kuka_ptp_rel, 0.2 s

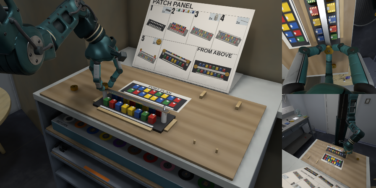R joints 4 22 77 -35 -80 -117, 530 -96 73, 0 0 -100, -40 92 0, 20, tips 0 -18 152, 16 9 151, -16 9 151. Torso joints 827. Base. Camera -178 -289 464, 86 9 -51, 10 -99 0

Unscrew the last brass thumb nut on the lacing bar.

PTP_REL {A1 2.75, A2 -3.53, A3 5.43, A4 12.37, A5 10.27, A6 -25.03}
GRIP(5.1)
SET_index({index_x -1.1, index_y -1.1, index_z -1.1})
SET_middle({middle_x 1.0, middle_y -1.0, middle_z -1.0})
